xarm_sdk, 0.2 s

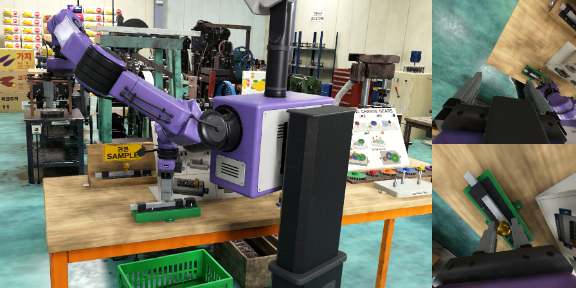R 335 154 72, 0 0 -100, 71 -70 0, 33. L 460 418 368, 0 0 -100, 0 -100 0, 94. Base. Camera -738 961 559, 71 -67 -23, -68 -73 5
right.set_servo_cartesian([334.6, 154.1, 72.2, -179.8, -0.1, 45.5])
right.set_gripper_position(294)
left.set_servo_cartesian([460.1, 418.4, 367.5, 180.0, 0.0, 0.0])
left.set_gripper_position(850)
base.move(0.0, 0.0, 0.0)

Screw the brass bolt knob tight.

right.set_servo_cartesian([334.6, 154.2, 72.1, -179.8, -0.1, 58.8])
left.set_servo_cartesian([460.2, 418.6, 367.6, 180.0, 0.0, 0.0])
